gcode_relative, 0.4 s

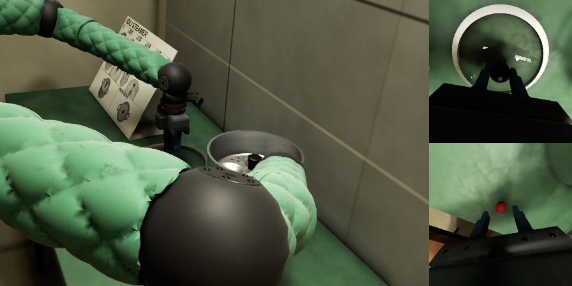R 678 -390 833, 0 0 -100, 78 62 0, 50. L 709 121 823, -1 0 -100, 0 -100 0, 39. Base. Camera 190 -975 1485, 46 76 -46, 88 -48 7

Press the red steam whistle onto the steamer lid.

T1 G91 G1 X1.2 Y0.5 Z-16.7
T2 G91 G1 X0.0 Y0.0 Z0.0 A0.0 B0.0 C0.0 S0.0
